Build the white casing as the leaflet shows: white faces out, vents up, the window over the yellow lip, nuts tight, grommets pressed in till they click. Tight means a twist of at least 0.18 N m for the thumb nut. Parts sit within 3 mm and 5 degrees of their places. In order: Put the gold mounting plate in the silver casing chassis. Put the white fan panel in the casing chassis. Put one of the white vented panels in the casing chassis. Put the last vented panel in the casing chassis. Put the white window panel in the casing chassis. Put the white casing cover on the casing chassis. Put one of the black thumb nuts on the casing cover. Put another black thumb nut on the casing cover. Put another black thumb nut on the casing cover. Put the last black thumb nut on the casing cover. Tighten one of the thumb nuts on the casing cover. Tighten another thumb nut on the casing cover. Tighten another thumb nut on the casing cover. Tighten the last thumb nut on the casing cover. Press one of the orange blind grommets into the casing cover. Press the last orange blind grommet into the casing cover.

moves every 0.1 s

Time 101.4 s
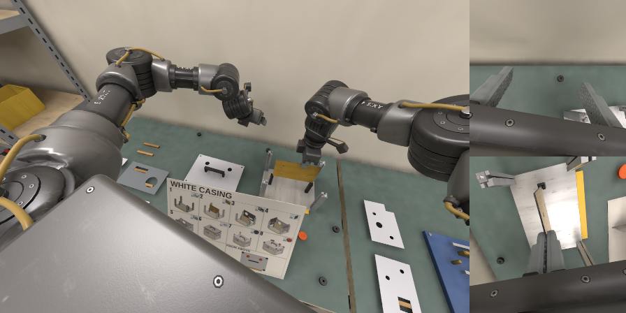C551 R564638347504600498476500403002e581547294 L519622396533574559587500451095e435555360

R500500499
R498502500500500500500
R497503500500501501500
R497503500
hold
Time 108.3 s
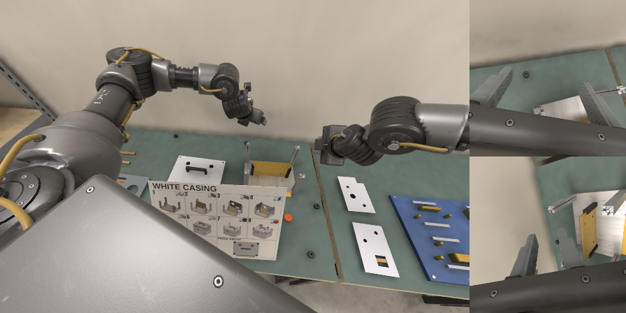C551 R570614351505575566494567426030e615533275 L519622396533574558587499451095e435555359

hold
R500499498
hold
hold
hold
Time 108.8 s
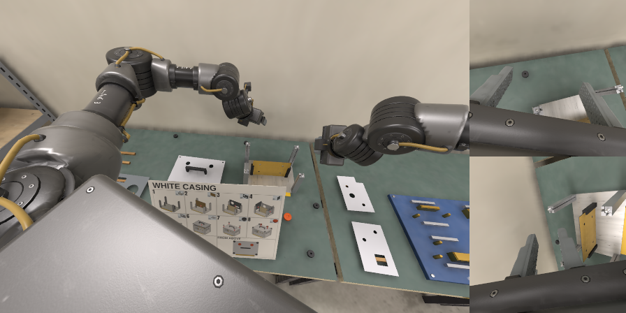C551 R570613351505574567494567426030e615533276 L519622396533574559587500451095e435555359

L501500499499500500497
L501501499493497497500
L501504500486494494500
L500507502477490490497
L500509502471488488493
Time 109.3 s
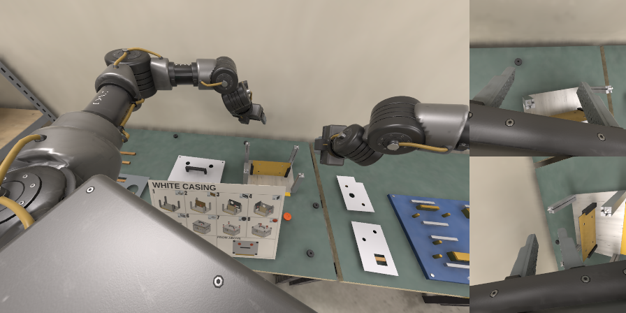C551 R570613351505574567494567426030e615533276 L519623397535581548590485459089e434555360

L501509502467486486500
L501509500467486486495
L500507499467485485500
L498507499468485486496
L496506499468484486500
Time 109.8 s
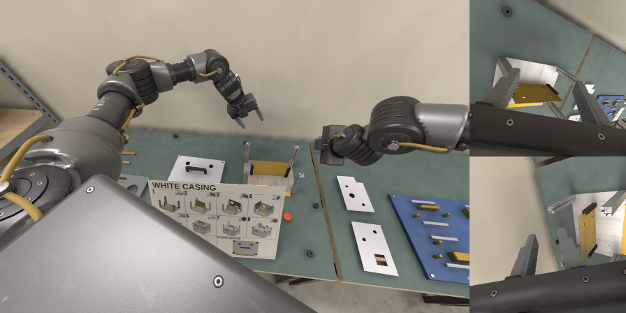C551 R570613351505574567494567426030e615533276 L519628397551586505586449507076e433561359

L494506498467484486495
L490506497468483486500
L488505497468482486494
L487504497469482487500
L486504497468481487495
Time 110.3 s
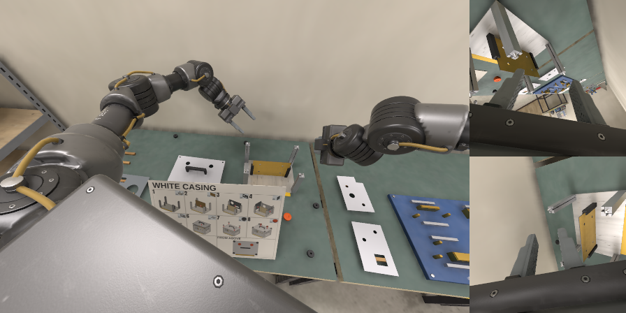C551 R570613351505574567494567426030e615533276 L513630396572567481562450561060e430570357

L485504497469481487500
L484505498469481487495
L484504499469481487500
L483504499468480487494
L482504498469480487500
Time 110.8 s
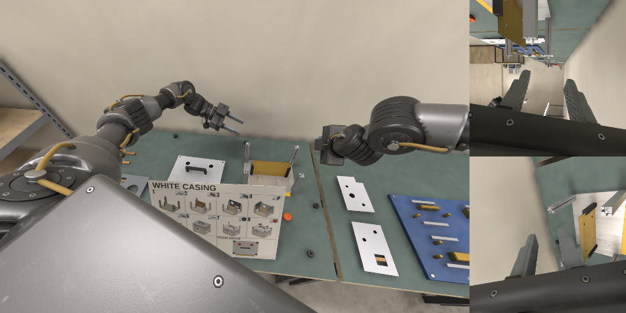C551 R570613351505574567494567426030e615533276 L505633395591537481526485595049e422584351

L479505497469480488495
L474507495469480489500
L469508494468480490496
L465510492468479491500
L461511490468479492495
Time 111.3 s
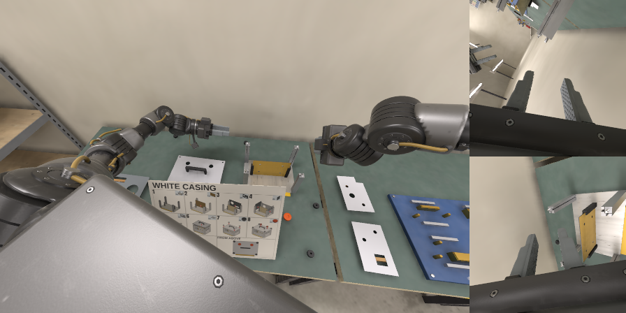C551 R570613351505574567494567426030e615533276 L490637392599515502493537593035e406604334

L456513487468479493500
L452514485468479494496
L448516483467479496500e466521440
L444518480467479497496
L441518477468479497500
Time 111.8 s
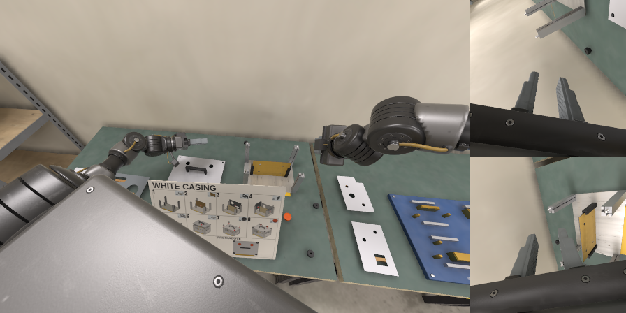C551 R570613351505574567494567426030e615533276 L464644384594516530470581551027e389617305

L439519475468479497497
L437519473470478497500
L437519471473477498500
L437519468476476498500
L436517466479476498496
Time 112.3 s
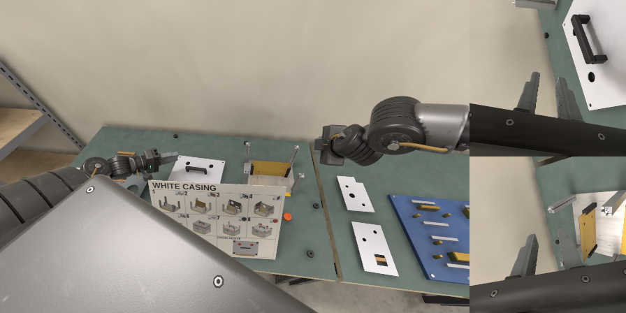C551 R570613351505574567494567426030e615533276 L432654370578533553465594494020e378618274

L437516465483476499500
L437516463485475501500
L438515462488475502500
L437513460491475502500
L438512460493475502500
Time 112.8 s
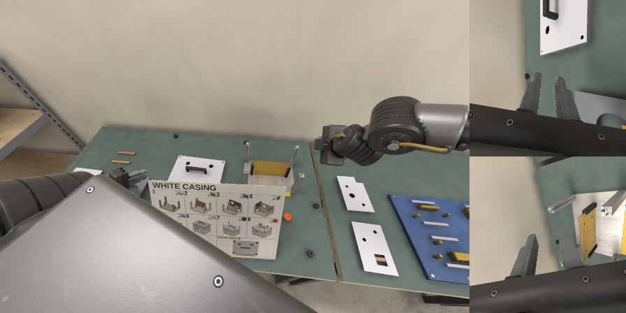C551 R570613351505574567494567426030e615533276 L400661351550547573475588460020e378614244

L438512459493475503500
L439512459493475504500
L441511460494476504500
L449510465495479503500
L460508472496484502500
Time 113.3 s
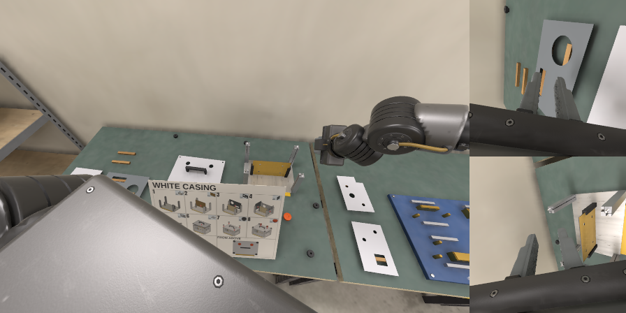C551 R570613351505574567494567426030e615533276 L373665333519557580488582444020e385610222

L478505485498491501500
L492503494
hold
hold
hold
hold
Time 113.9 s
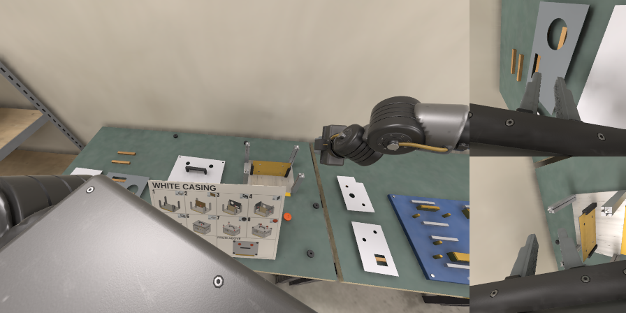C551 R570613351505574567494567426030e615533276 L367666329512558580492581442020e387610219

L500512504499500501500
L500523508
L500527510
L500522508
L500517504
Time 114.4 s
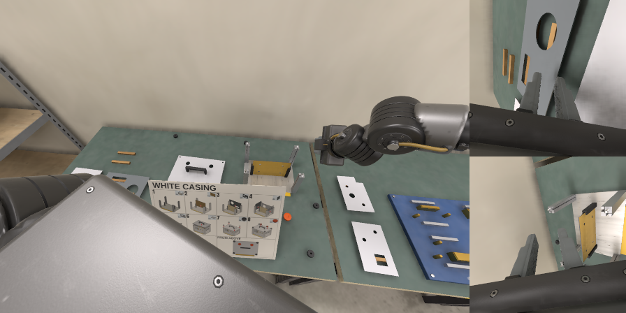C551 R570613351505574567494567426030e615533276 L367676332511559580491581442020e388614224

L501512502
L502506504
L501503507
L501501509
L501500509
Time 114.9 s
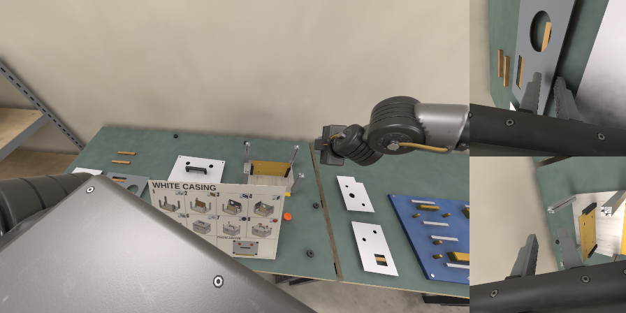C551 R570613351505574567494567426030e615533276 L368679334511559580491581442020e388617227

L501500507
L500500504
L501497503501500500500
L501493504502500500480
L501491503504500500500
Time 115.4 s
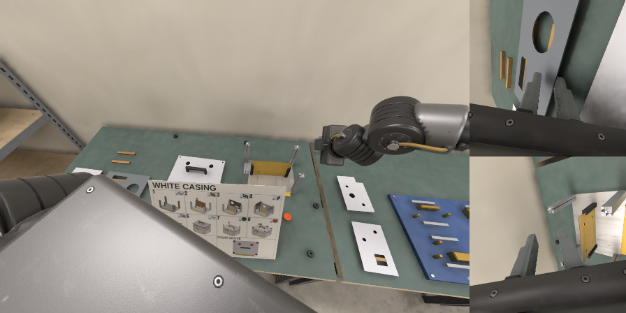C551 R570613351505574567494567426030e615533276 L368678337511558580491581442020e388617228

L500491502504500499500
L500495501503500499500
hold
hold
hold
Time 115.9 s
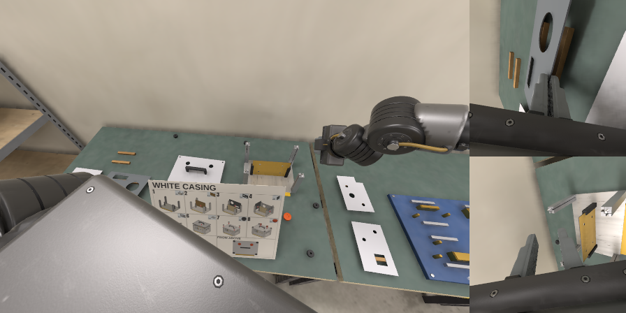C551 R570613351505574567494567426030e615533276 L368675338512554583492584446003e388617228

hold
L500501499
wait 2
L500490501501500500500
L500477502503500500500
L501464501500500501500
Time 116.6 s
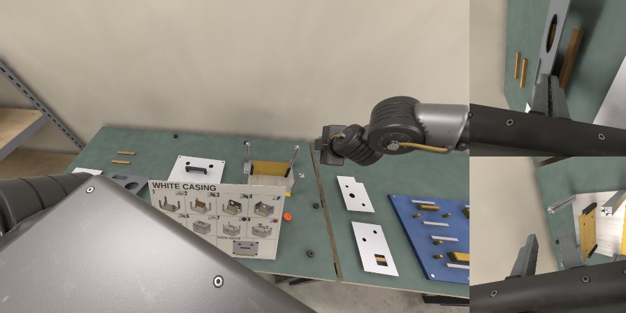C551 R570613351505574567494567426030e615533276 L368670338512552585492586449002e388617226

L503456501496500501500
L511451507495503501500
L523451513497508500500
L541461522501514499500
L556471529504518498500
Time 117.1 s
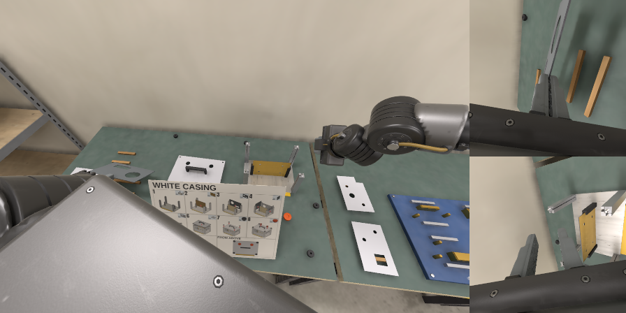C551 R570613351505574567494567426030e615533276 L380648344522556580485583446001e379607227

L565478533507521497500
L566479533507521497500
L566479532507522498500
L565479531507521498500
L566480530508522497500
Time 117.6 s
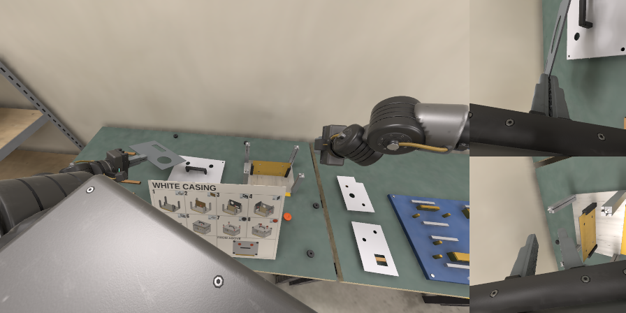C551 R570613351505574567494567426030e615533276 L413638360552546572472589463001e374611246

L567479530508522496500
L566480528508523496500
L567479526509523495500
L569479523510525494500
L568479521511525492500
